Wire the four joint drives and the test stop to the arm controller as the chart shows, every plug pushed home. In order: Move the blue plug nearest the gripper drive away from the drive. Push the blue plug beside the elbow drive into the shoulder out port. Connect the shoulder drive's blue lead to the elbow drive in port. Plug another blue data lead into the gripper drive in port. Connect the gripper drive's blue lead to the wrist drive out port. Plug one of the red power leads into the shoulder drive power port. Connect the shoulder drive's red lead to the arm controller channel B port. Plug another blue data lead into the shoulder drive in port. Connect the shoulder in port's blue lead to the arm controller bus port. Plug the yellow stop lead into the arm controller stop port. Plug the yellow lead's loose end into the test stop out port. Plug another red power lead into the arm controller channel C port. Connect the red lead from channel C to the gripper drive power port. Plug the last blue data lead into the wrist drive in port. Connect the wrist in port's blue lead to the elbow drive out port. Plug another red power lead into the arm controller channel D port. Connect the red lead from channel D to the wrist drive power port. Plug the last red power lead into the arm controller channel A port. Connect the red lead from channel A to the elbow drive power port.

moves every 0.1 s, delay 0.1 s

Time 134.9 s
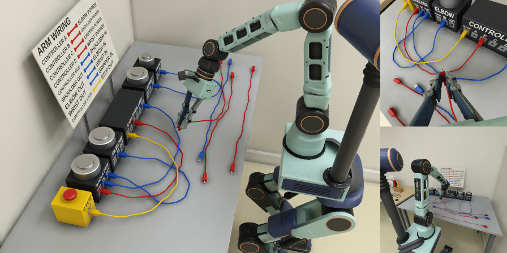C543 R488738515458587474448500585013e583629504

R472502520501518501500
R472503520501519501500
R472504519500519501500
R472506518500518500500
R472509517501519500500e475507494
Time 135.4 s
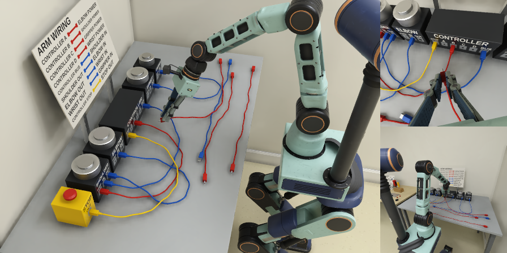C543 R473740527451587489479501598013e573631505

R472511516501519500500e474508491
R475512513501518501500e476509490
R479512511500518501500
R485511507500517501500
R490509504501514500500
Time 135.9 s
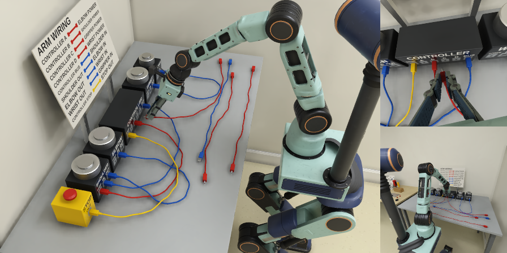C543 R459746534450587506514501599013e560636500

R495505501501508500500
R498501500500503500500
hold
hold
R498501501
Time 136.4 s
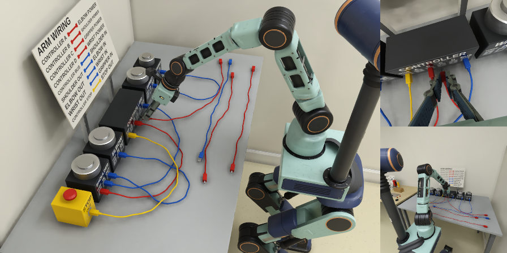C543 R458748535451587512524500597013e558637497

R495502503
R494502503
R494501502
R491499502
R490500502
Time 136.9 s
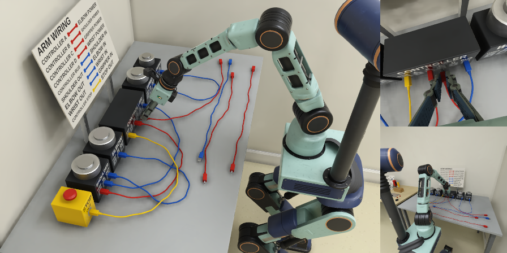C543 R455748536452587512524500597013e555639498

R492500502
hold
hold
R493501502
R491502502
